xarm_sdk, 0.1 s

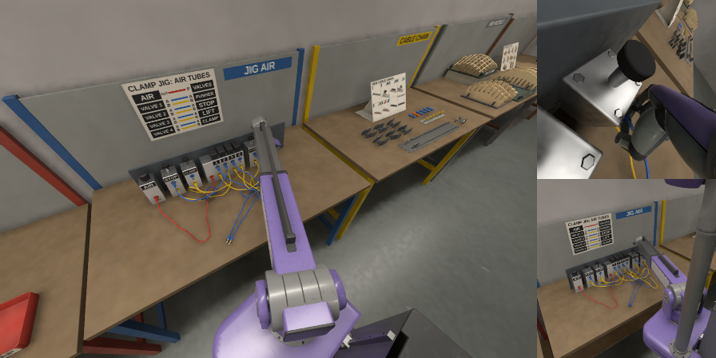R 692 -490 88, -6 22 -97, -16 -96 -21, 0, tips 19 36 105, 19 58 104, 7 32 70, -8 29 64, -17 31 56. Base. Camera 16 117 838, 51 -45 -73, -66 -75 0
arm.set_servo_cartesian([692.2, -489.5, 88.4, -168.0, 5.2, -8.5])
arm.set_gripper_position(0)
arm.move_thumb(19.0, 35.5, 104.6)
arm.move_index(18.9, 57.9, 104.0)
arm.move_middle(7.1, 32.3, 69.7)
arm.move_ring(-8.1, 28.9, 64.3)
arm.move_little(-16.7, 30.7, 55.8)
base.move(0.0, 0.0, 0.0)

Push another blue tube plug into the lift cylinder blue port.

arm.set_servo_cartesian([693.0, -489.4, 88.5, -167.9, 5.3, -8.4])
arm.move_thumb(21.5, 53.0, 93.4)
arm.move_index(22.6, 42.5, 93.3)
arm.move_middle(7.1, 32.4, 69.8)
arm.move_ring(-8.4, 29.3, 62.6)
arm.move_little(-16.2, 30.6, 56.6)
base.move(-0.2, 0.0, 0.0)
